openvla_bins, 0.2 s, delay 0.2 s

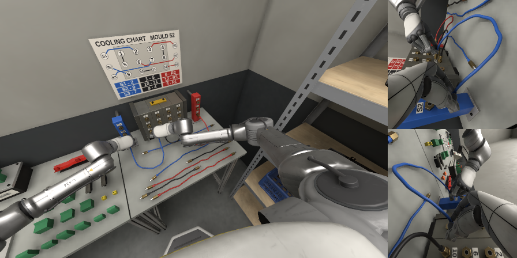R -223 34 797, -40 8 91, -90 14 -41, 0, tips 18 41 123, 19 62 124, 7 49 69, -11 46 61. L -390 92 780, -35 10 93, -85 38 -36, 0, tips 18 -41 123, 19 -61 124, 7 -49 68, -11 -47 60. Base. Camera 712, 0 -69 -73

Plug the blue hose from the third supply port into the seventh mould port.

128 128 128 128 128 128 0 128 128 128 128 128 128 128 128 128 128 128 128 128 128 128 128 128 128 16 126 143 132 125 113 133 128 129 132 128 129 131 128 128 128
